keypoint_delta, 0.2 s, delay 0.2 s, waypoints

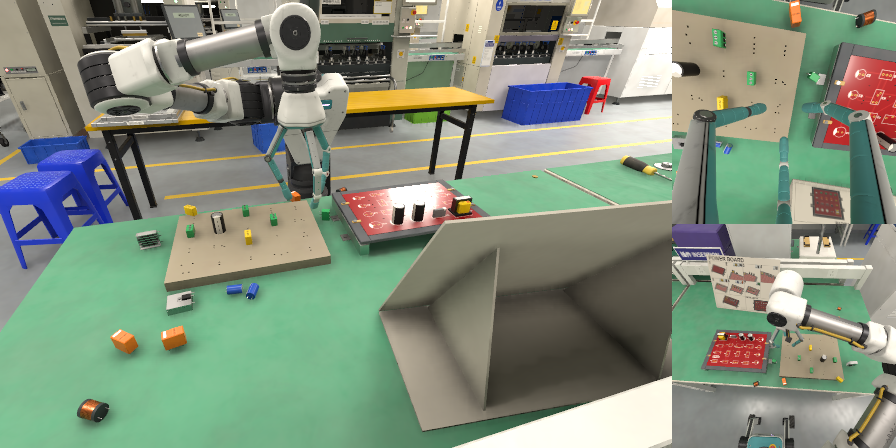R -59 314 619, 2 100 0, 99 -2 -11, 62, tips 0 -37 199, 33 19 199, -33 19 199. Base. Camera 398, 0 53 85, 100 0 0

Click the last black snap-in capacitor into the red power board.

R367503499494499504502500498t500500500i500500500m501500500 B500500500
